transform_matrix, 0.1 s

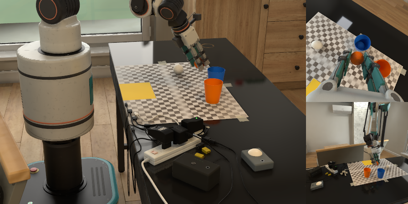R 535 -236 841, 47 19 -86, 36 -93 -1, 39. Camera 93 -1889 1445, 15 90 -41, 99 -16 0
matrix: 0.809 0.357 0.466 0.535 0.304 -0.934 0.188 -0.236 0.503 -0.010 -0.864 0.841; gripper: 0.039

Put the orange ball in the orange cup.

matrix: 0.843 0.219 0.491 0.545 0.189 -0.976 0.111 -0.283 0.503 -0.001 -0.864 0.843; gripper: 0.031
